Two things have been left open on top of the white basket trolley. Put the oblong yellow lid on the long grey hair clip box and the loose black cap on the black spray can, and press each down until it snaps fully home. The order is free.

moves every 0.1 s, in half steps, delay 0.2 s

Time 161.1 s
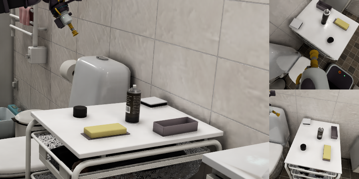C514 R448560677558577475478485404040e398529679

hold
R505506487502502501500
R513518466506506501500
R523532437513510502500
R529544416515514501500
R532552404517516502500
R535552403520518501500
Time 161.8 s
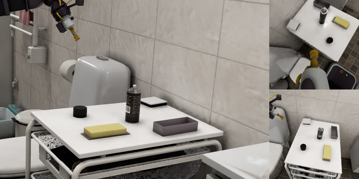C514 R452566666556580477472491404040e402533669

R535552403519518503500
R535550403517518502500
R535552403517518502500
R535550403517518502500
R535550403516518504500
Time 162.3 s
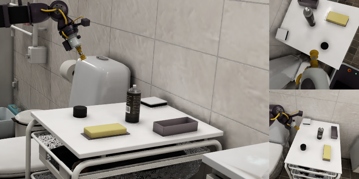C514 R461580640551584482457507410040e412543646

R535550403516518504500
R533552403516518504500
R533552403516518504500
R535550403513518505500
R535550403513518505500
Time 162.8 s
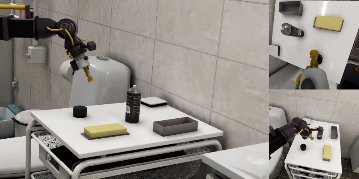C514 R471594615546588487443518420040e423552622

R532544415513518505500
R525538428512514504500
R518528446508510502500
R512518463504508500500
R507510481502504501500
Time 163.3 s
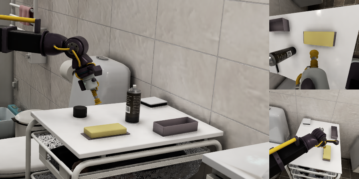C514 R478605594541591491432524431040e434560603

R505506489502502501500
hold
hold
hold
hold
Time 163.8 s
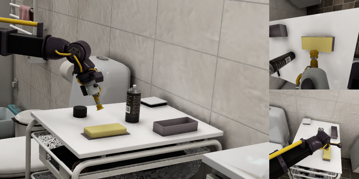C514 R479606591541591492430525433040e435562600

hold
R507510499502500510500
R514520498505500521500
R521532499507500530500
R518536500507500535500
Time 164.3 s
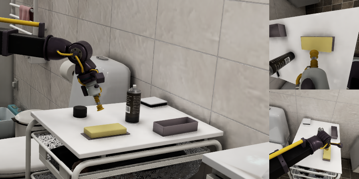C514 R481609591534594493429521433040e440562599

R515540501508500538500
R513540500506500537460
R507534499505500530500
R503524499504500520500
R500520500
